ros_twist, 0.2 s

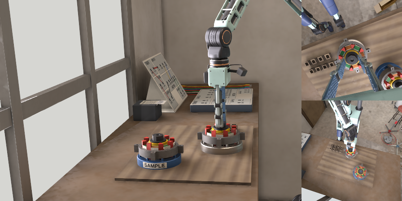R 425 177 115, 0 0 -100, 7 100 0, 48. Base. Camera 272 1652 495, 26 -95 -20, -97 -25 -6

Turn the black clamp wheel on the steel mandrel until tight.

twist: {linear: {x: -0.003, y: 0.000, z: -0.004}, angular: {x: -0.01, y: 0.00, z: 1.32}}
gripper: {position: 0.048}
cmd_vel: {linear: {x: 0.000, y: 0.000}, angular: {z: 0.00}}
